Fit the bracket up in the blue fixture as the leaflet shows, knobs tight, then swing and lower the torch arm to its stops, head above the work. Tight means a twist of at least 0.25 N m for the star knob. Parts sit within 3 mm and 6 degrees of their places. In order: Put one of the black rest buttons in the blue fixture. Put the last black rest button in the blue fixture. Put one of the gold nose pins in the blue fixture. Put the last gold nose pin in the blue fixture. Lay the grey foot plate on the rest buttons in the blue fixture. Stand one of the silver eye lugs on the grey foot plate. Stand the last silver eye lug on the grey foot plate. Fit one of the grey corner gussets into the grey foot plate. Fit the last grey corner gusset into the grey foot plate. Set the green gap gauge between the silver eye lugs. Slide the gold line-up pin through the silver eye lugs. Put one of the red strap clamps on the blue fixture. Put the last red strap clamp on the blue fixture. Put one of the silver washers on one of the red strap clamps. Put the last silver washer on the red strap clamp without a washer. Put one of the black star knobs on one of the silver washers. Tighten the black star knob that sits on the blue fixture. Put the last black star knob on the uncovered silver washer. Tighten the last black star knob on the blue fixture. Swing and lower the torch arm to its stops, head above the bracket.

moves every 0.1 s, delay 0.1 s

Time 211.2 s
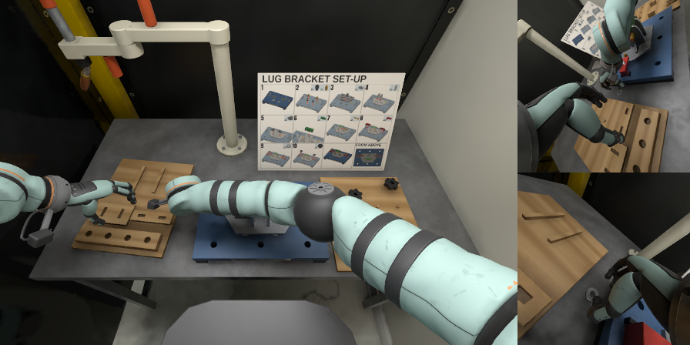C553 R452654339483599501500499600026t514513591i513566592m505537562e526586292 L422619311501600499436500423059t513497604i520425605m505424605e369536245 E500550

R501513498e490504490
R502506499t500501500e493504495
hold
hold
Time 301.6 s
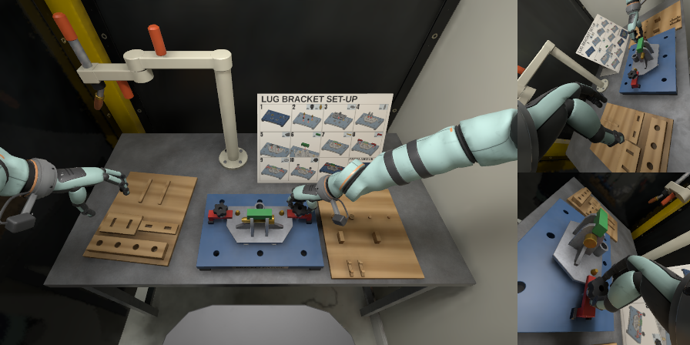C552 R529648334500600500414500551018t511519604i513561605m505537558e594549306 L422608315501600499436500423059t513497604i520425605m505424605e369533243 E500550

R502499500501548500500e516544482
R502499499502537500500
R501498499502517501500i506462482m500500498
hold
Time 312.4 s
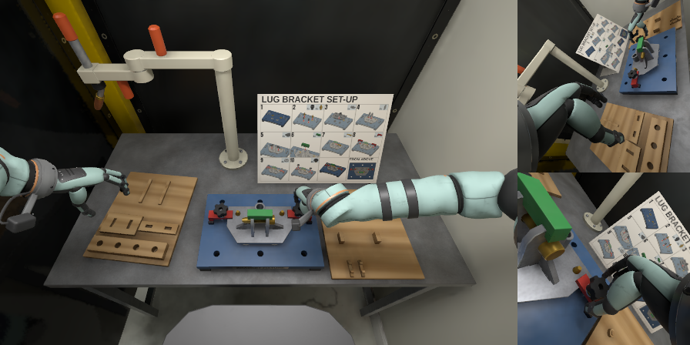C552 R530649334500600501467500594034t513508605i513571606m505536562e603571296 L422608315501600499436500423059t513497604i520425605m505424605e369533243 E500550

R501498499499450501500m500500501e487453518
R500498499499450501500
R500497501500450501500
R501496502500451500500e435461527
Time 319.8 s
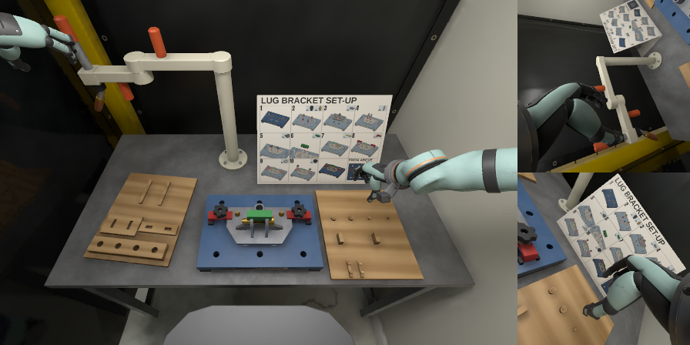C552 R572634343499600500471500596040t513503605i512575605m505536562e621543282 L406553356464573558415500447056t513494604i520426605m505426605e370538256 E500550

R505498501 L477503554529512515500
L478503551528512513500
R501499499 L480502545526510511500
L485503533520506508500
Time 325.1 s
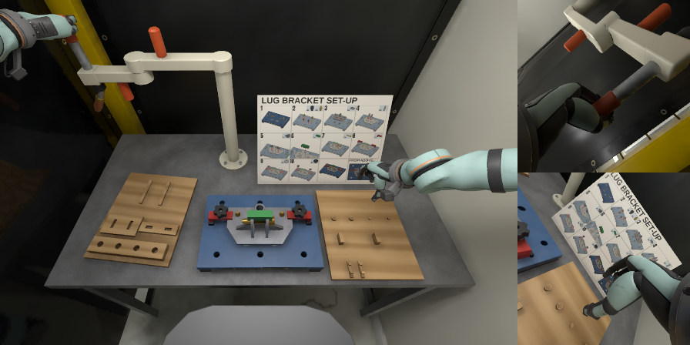C552 R574634343500600500473500596040t513503605i512575605m505536562e622542281 L386557406469517593405501468000t514464601i519456605m504467600e391565290 E500550

hold
hold
L503499488500502501500
L505499477500505501500
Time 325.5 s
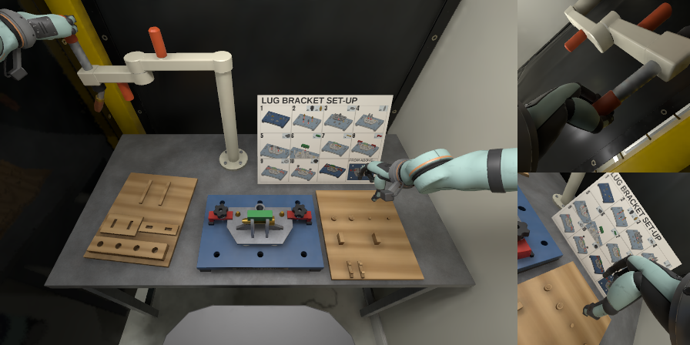C552 R574634343500600500473500596040t513503605i512575605m505536562e622542281 L386557406469517594405501469000t514465602i520456605m504467600e391565290 E500550

L508499466500508500500
L511500458500510500500e476510468
L515500454500512501500
L519500454499513501500
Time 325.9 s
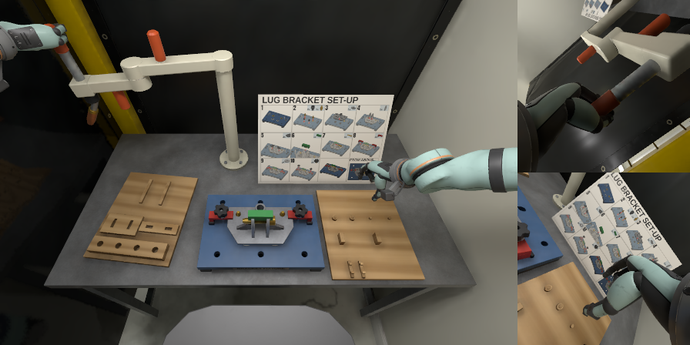C552 R575633343500600500473500596040t513503605i512575605m505536562e623542281 L389557391481517597402501480000t514464602i519459604m504468600e382569278 E500550

R502499500 L524499456500514501500t501478489m499504497
L527500458500515501500i496513494
L530501460500514501500t503477487i496514493
L531500461500514500500t504479488e493505477
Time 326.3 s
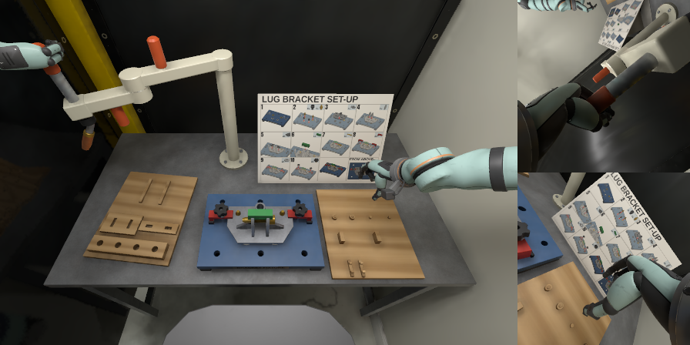C552 R575633343500600500473500596040t513503605i512575605m505536562e623542281 L399557372501517598400500501000t513460601i520460604m504469599e375572264 E500550

L533500462500514500500t504479488m500504498
L536500465500513500500
L538500467499513500500
L540500469499512500500i495514493m499504498
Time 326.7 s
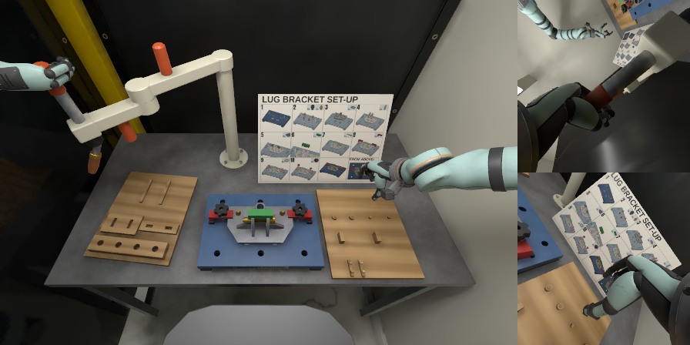C552 R575633343500600500473500596040t513503605i512575605m505536562e623542282 L413558356520517597402500520000t512459600i519461604m504469599e373575255 E500550

L541499471500511500500
L542499472500510500500e499502493
L542499473500510500500e499500495
L543500474500510500500t504480488m499504497e500501499
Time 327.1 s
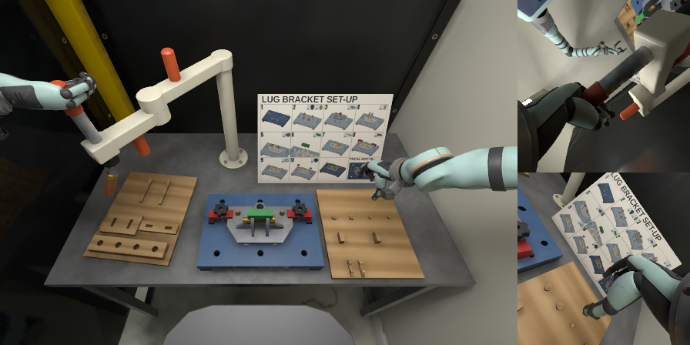C552 R574633343500600500473500596040t513503605i512575605m505536562e622542282 L430558343534517592406500535000t513459600i520462604m504470599e372577250 E500550

L545500476500510500500
L545500479499510500500
L546499481499509500500
L547499483500508500500
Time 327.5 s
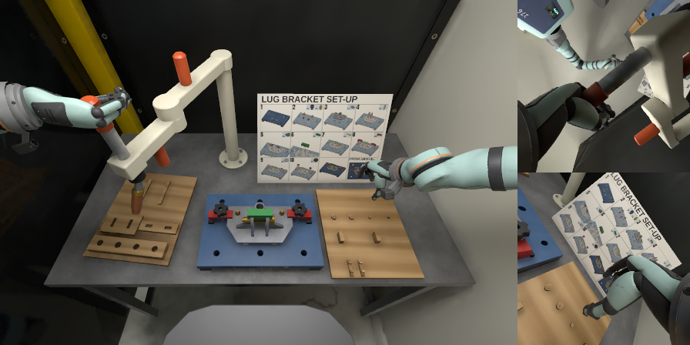C552 R574633343500600500473500596040t513503605i512575605m505536562e622542282 L449558332547518587412500548000t512459600i520462604m504470599e372577251 E500550

L549499486500506500500e504492523
L550499490500505500500e506489529
L550499496500505500500e510490536
L551500502499505500500
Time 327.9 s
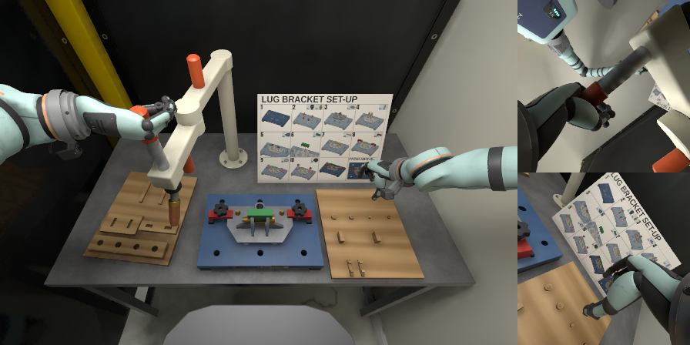C552 R574633343500600500473500596040t513503605i512575605m505536562e622542282 L469558327554517583416499554000t512459600i520462604m504470599e374573260 E500550

L551500510499505500500
L549499517499505500500
L543499523499504500500
L537499525500504500500
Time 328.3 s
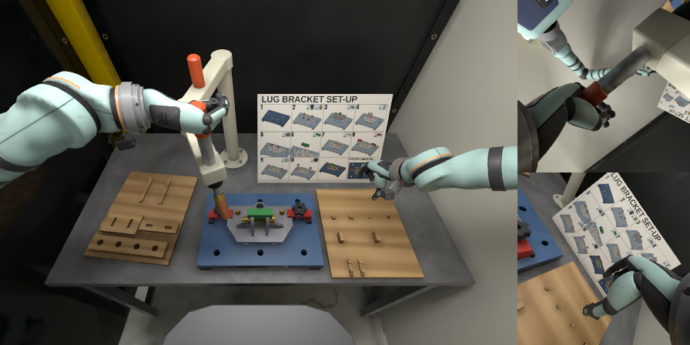C552 R574633344500600500473500596040t513503605i512575605m505536562e622542282 L489558331559518579420499560000t512459600i520462604m504470599e383571280 E500550

L529500525500504500500
L523502522499504499500
L513511513
L505520505
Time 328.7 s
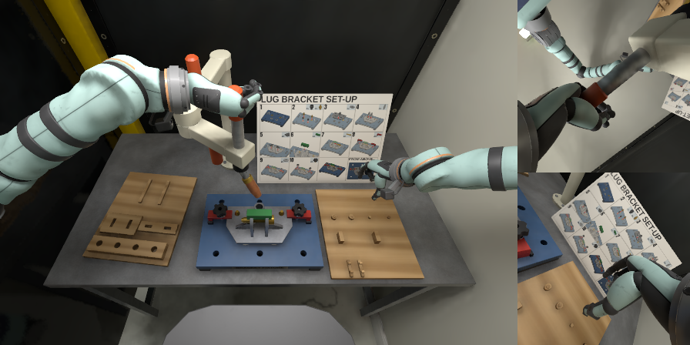C552 R574633343500600500473500596040t513503605i512575605m505536562e622542281 L501559340562518576423499563000t512459600i520462604m504470599e395574291 E500550

L503525501
L503526502
L503523502
L503519502
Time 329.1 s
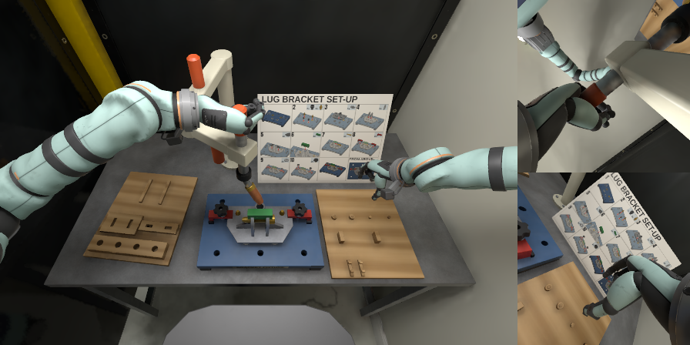C552 R574633343500600500473500596040t513503605i512575605m505536562e622542282 L501570341563517576423500564000t512459600i520462604m504470599e397581290 E500550

L503515502
L503512502
L503507502
hold
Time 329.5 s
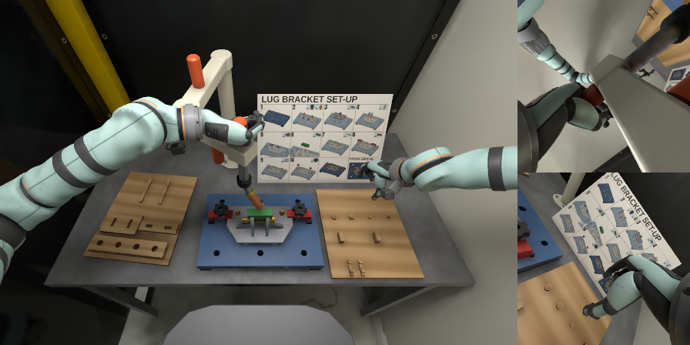C552 R574633343500600500473500596040t513503605i512575605m505536562e622542282 L501575341563518576423500564000t512459600i520462604m504470599e398586287 E500550

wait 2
Lt503485492i497508496m500499500
Lt501507503i501492502m502481507
Lt500534506i502467504m502459508
Lt500540504i501460501m504455507
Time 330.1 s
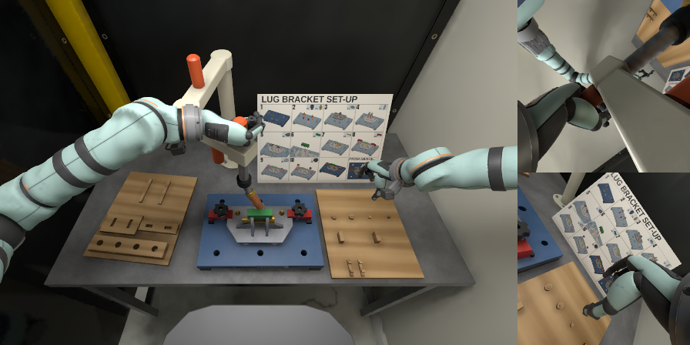C552 R574633343500600500473500596040t513503605i512575605m505536562e622542282 L501575341563518576423499564000t513459601i520460605m504468599e397585287 E500550

Lt499545500i499468499m502462503
Lt500534495i498482497m499481498
Lt500513498
Lt499500500
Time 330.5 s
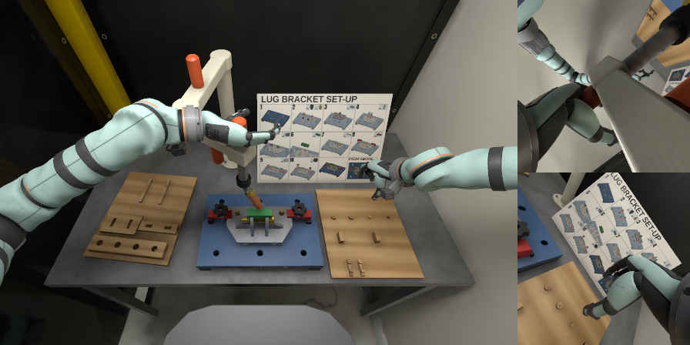C552 R574633343500600500473500596040t513503605i512575605m505536562e622542282 L501576341563518576423500564068t513504604i521422606m507423606e397586287 E500550

L499498499t500493502
L495496494
L489493487
L481491477
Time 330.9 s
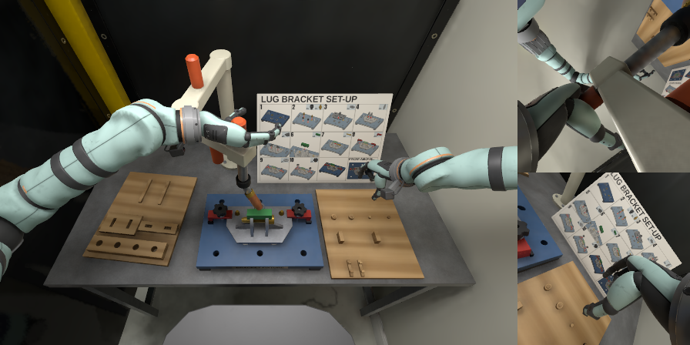C552 R574633343500600500473500596040t513503605i512575605m505536562e622542281 L500575339562518576423500563072t513504604i520419605m505419605e396586286 E500550

L476489470t500499500
L476489468
L476490470
L478491472
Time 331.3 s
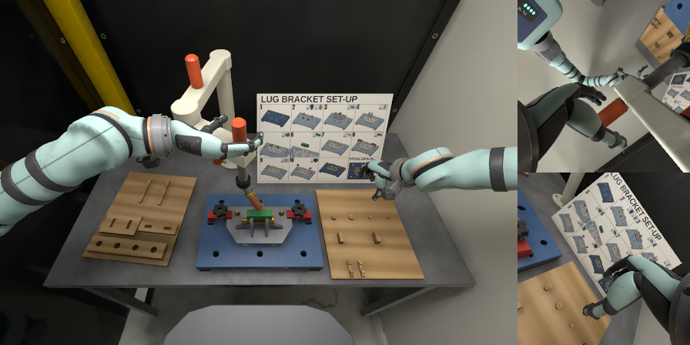C552 R574633343500600500473500596040t513503605i512575605m505536562e622542281 L491571328562518576423500563070t513502605i520419605m505419605e385582276 E500550

L482492477
L487494484
L493496490
L496497494
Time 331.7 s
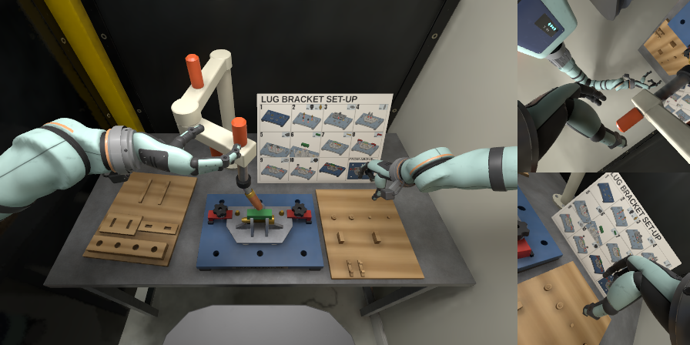C552 R574633343500600500473500596040t513503605i512575605m505536562e622542281 L483568318562518576423500563070t513502605i520419605m505419605e377578266 E500550

L498498496
hold
hold
hold
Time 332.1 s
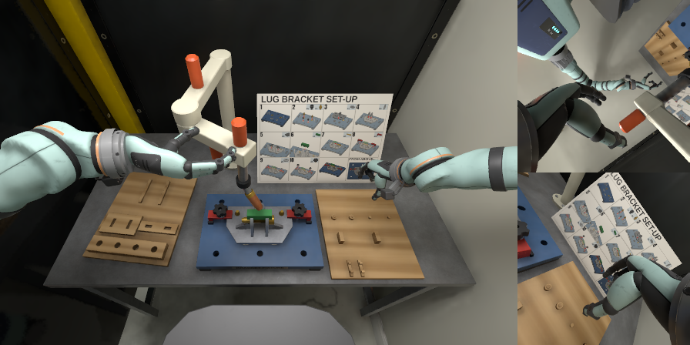C552 R574633343500600500473500596040t513503605i512575605m505536562e622542281 L482568317563518576423500564070t513502605i520419605m505419605e377577264 E500550

hold
hold
hold
hold
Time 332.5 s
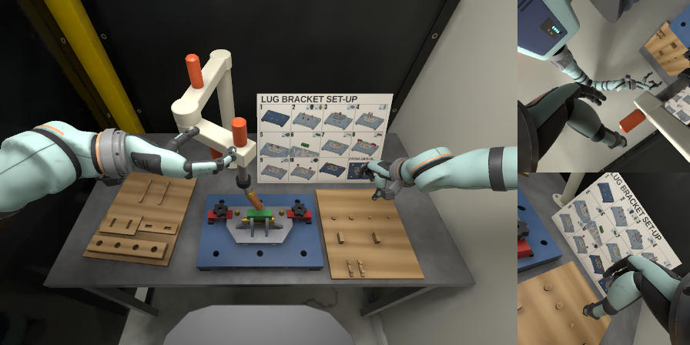C552 R574633343500600500473500596040t513503605i512575605m505536562e622542281 L482568317563518576423500564070t513502605i520419605m505419605e377578264 E500550

hold
hold
hold
hold
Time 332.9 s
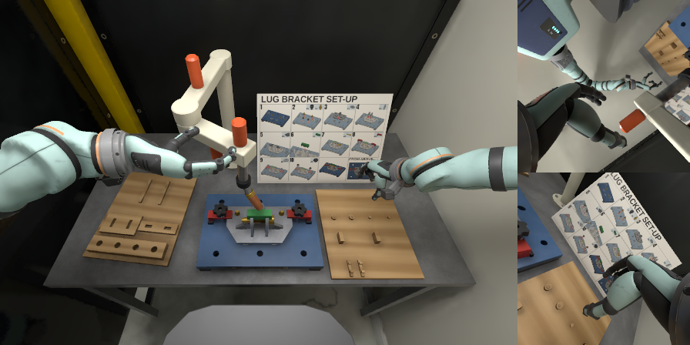C552 R574633343500600500473500596040t513503605i512575605m505536562e622542281 L482568317563518576423500564070t513502605i520419605m505419605e377578264 E500550

done
